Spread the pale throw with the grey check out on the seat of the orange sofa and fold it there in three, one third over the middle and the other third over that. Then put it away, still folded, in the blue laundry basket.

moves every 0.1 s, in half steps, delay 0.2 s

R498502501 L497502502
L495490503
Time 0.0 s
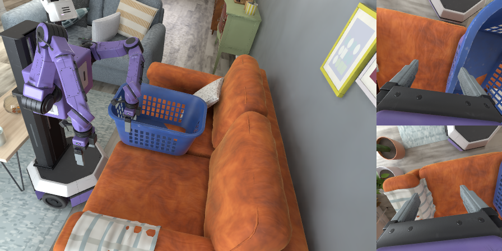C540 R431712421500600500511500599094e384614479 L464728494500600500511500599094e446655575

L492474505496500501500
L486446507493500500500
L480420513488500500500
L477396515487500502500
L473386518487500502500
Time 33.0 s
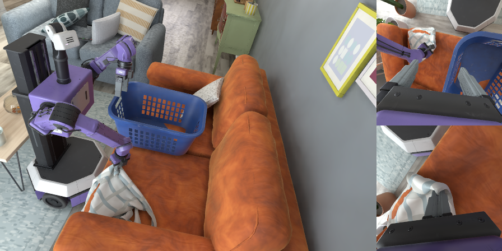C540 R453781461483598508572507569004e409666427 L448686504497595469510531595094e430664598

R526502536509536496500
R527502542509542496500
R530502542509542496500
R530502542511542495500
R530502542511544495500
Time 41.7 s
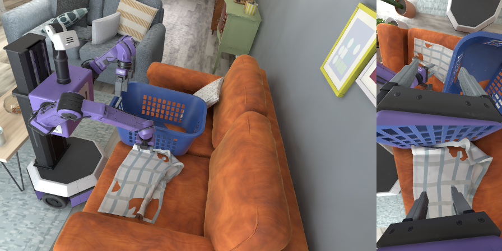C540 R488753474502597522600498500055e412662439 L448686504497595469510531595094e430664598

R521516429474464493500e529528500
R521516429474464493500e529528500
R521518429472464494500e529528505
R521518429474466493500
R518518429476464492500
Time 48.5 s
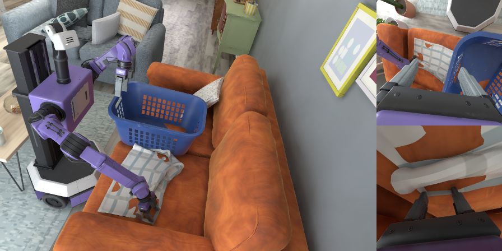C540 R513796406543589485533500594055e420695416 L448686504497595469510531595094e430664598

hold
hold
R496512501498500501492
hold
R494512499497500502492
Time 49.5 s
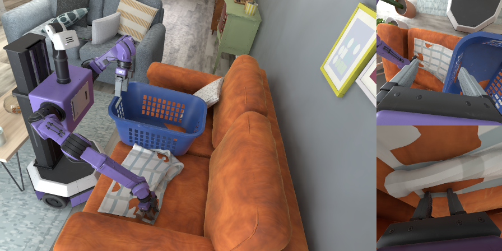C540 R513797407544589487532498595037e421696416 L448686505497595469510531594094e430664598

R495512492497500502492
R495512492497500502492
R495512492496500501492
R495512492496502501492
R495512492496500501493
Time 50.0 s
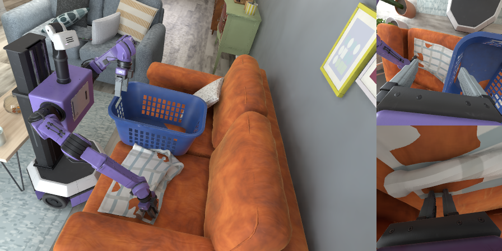C540 R513797407543589487532498595019e421696416 L448686504497595469510531594094e430664598

R495512492498500501495
R495512492498500501497
R495510492498502501497
hold
R496510493
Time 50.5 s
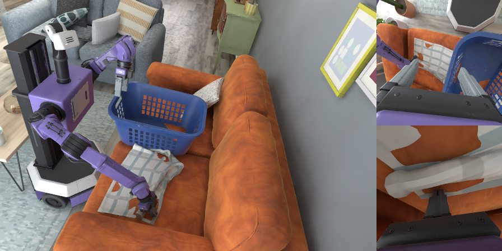C540 R513797407543589487532499595002e421696416 L448686505497595469510531594094e430664598

hold
hold
hold
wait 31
R492492495498502501540
R489472498499506503540
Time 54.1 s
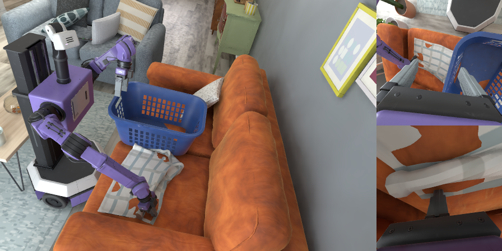C540 R513797407543589486533499594000e421696417 L448686505497595469510531594094e430664598

R484438508501512504540
R475412516503516508523
R460412524504526509500e483448511
R445426526505534511500
R435446528508540512500
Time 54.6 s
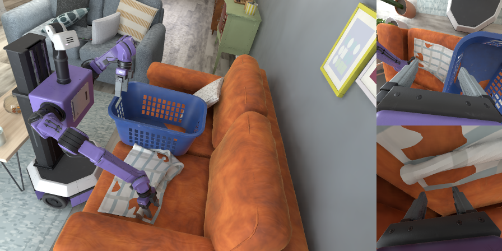C540 R510786407539591484540499592060e418688417 L448686504497595469510531595094e430664598

R432456530508542512500
R430464532508544512500
R430468532507544510500
R429472530508544509500
R429476527508544509500e489472519
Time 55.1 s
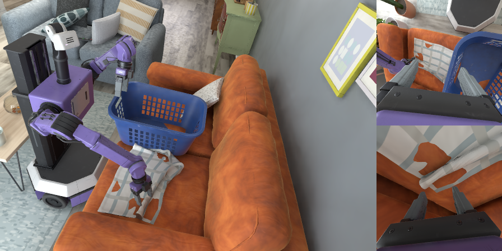C540 R496775414526594479566499575060e412674422 L448686504497595469510531595094e430664598

R428482521508544509500
R429490515508544509500
R428498511509544506500
R431504507508544505500
R431508504508544502500
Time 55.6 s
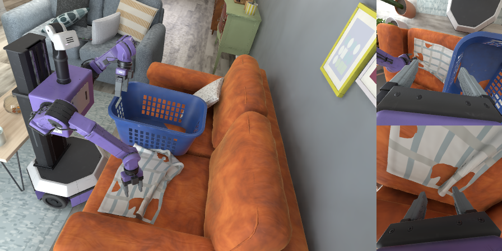C540 R481770419513597479587499549060e407664427 L448686504497595469510531595094e430664598

R432510502507544503500e496494505
R432512502508544502500
R432512502508544505500
R433512503508542502500
R437512503507540503500
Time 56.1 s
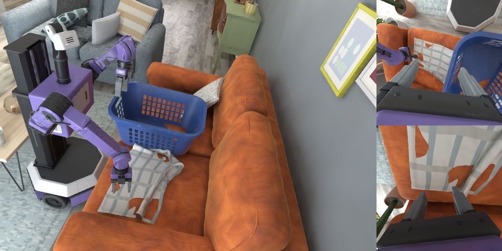C540 R467772420505598482599498517060e402659430 L448686504497595469510531595094e430664598

R447510503506532501500
R461508502504524502500
R477504501503514501500
hold
hold
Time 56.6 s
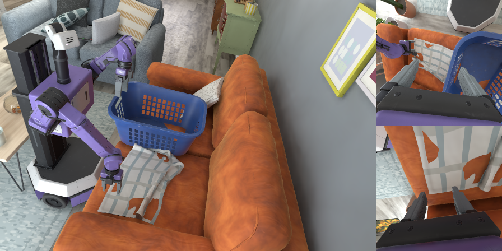C540 R455774420499599486600499491060e398655432 L448686504497595469510531595094e430664598

hold
R496514491
R495528482503500498500
R495550470505500497500e529540460
R494564461507500493500
R494572458507500493500
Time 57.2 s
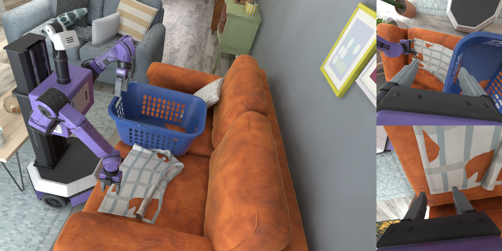C540 R454776419499599487599499489060e399656431 L448686504497595469510531594094e430664598

R493574459507500493500
R495566470
R495558482502498496500
R497546492
R497538499
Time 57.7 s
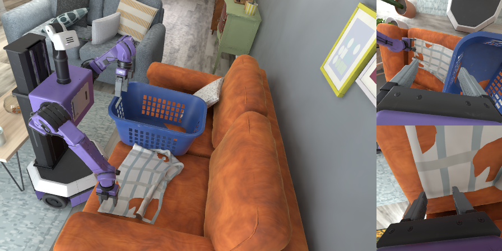C540 R453791411503600492599496489060e403666421 L448686504497595469510531595094e430664598

hold
R498510501
hold
hold
R497504499
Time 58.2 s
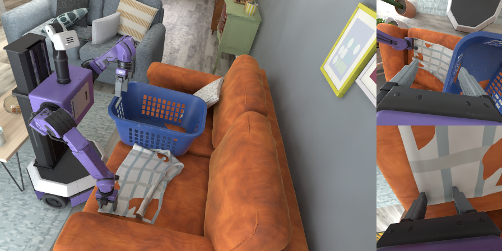C540 R453798410504600493599495490060e407670420 L448686504497595469510531595094e430664598

R497506499e509516492
R497506499e509516492
R498504501e508514495
Re509512496
hold
hold
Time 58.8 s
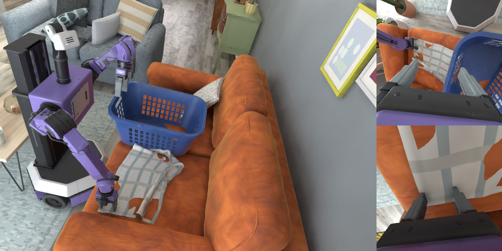C540 R453799410504600493599495490060e407670420 L448687504497595469510531595094e430664598

R498504501
R498506501
hold
hold
R497504499500500500492
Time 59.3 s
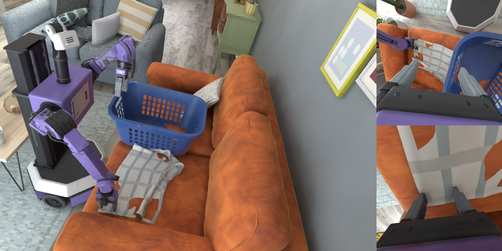C540 R453799410504600493599495490060e408671420 L448686504497595469510531595094e431664598

hold
R497504499500500500492
hold
R497504499500500500492
hold
R496506501500500500492
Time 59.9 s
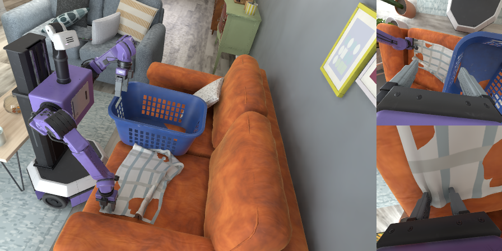C540 R453799410504600493599495490044e408671419 L448686504497595469510531595094e431664598

hold
R496506501500500500492
hold
R497506499500500500492
hold
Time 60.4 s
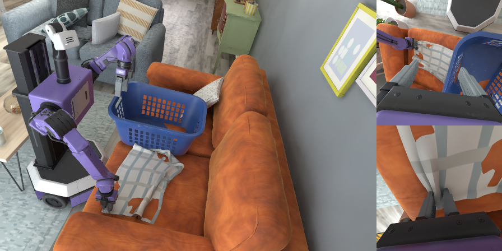C540 R454799410505600493599494490021e407671419 L448686504497595469510531594094e431664598

R496506501498500501494
hold
R496506501498500501497
hold
hold
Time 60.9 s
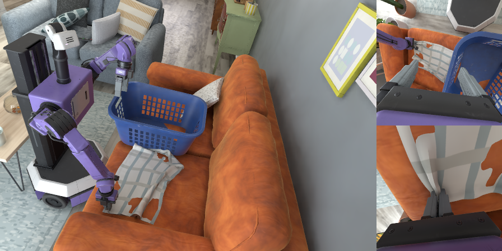C540 R454799410505600492599494490008e408670420 L448686504497595469510531595094e431664598

R497506499501500502500
R497506499501500502497
hold
hold
R492492491494500502500
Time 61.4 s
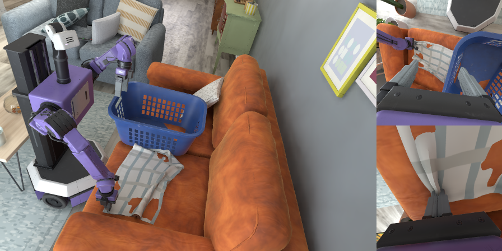C540 R454799410504600493599495490005e408671420 L448686504497595469510531594094e431664598

R486480483488500503500
R479470468476502504500
R474470457468502506500
R469482446461502506500
R473498444461500506500
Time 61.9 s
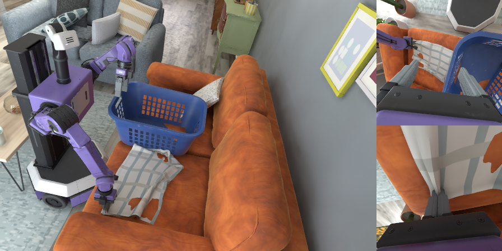C540 R451796406503599484599495489005e408667424 L448686504497595469510531595094e431664598

R475508452467500505500e563528581
R484508465475500502500
R490504480
R495502492
hold
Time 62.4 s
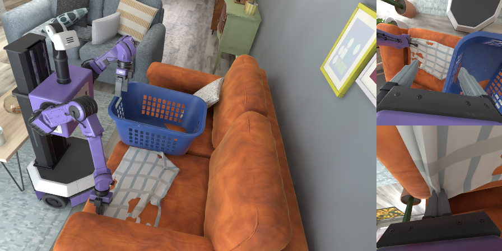C540 R447795396499592461599496489005e420668444 L448687504497595469510531595094e430664598

hold
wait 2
R505506504504500499500
R510510508508498497500
R514514510512498497500
R514514510514498496500
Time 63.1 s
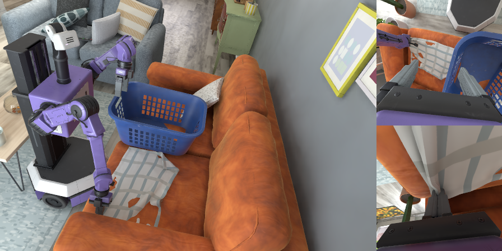C540 R447795396499592461599496489005e421669446 L448686504497595469510531594094e430664598

R510510508
hold
hold
R498502501
hold
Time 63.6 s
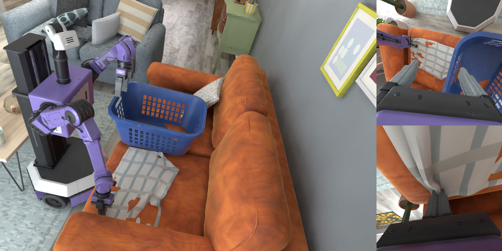C540 R449797397501594467599495490005e418669438 L448686504497595469510531595094e430664598

hold
hold
R498502501500500500540
R498502501500500500540
R498502501500500500531
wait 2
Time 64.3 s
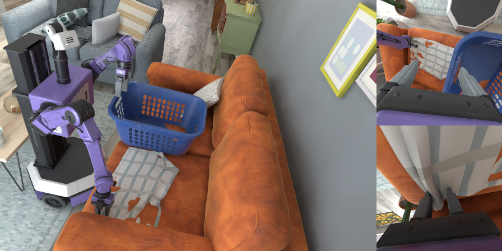C540 R449798397501594467599495490045e418669438 L448686504497595469510531595094e430664598

hold
R499494503502498499500
R504480509506492501500
R508458519511484502500
R514436529515476505500
R521428539515468505500
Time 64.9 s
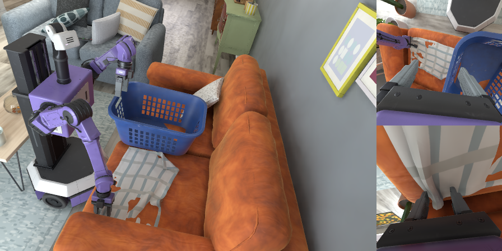C540 R450795398502595469600496493050e417668437 L448687504497595469510531595094e430664598

R528434546513462506500e438484445
R536446551510458505500
R538456551508456505500
R539462553504456502500
R541464555502456503500
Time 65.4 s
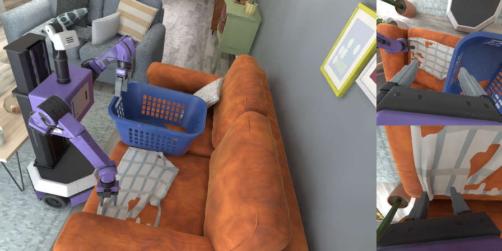C540 R456781407505598480598499519050e401660426 L448686504497595469510531595094e430664598

R542464556501456502500
R541466555502456503500
R541466555504456502500e511518483
R541464555504456502500e514522481
R541464555503456501500e519522485
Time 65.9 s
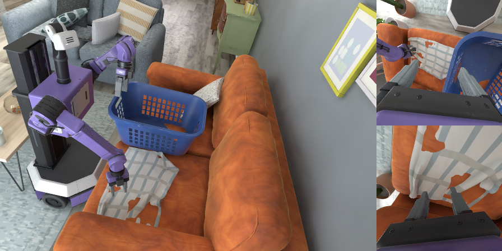C540 R466773420509598484586501551050e398659425 L448686504497595469510531595094e430664598

R541466555503458501500e523522492
R538468554503458501500e527522494
R539470553503456501500e531524496
R538474551503456501500e534526497
R540478550502456499500e538528499
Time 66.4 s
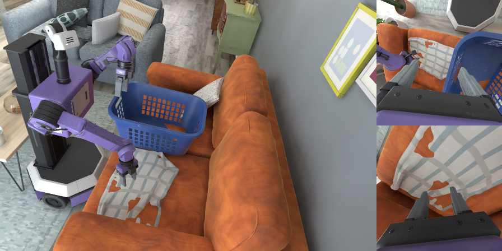C540 R475765432512599490564500577050e398662422 L448686504497595469510531595094e430664598

R537484550502456499500
R538488547502456496500
R537494545501456494500
R538498544503456493500
R536502544502456492500
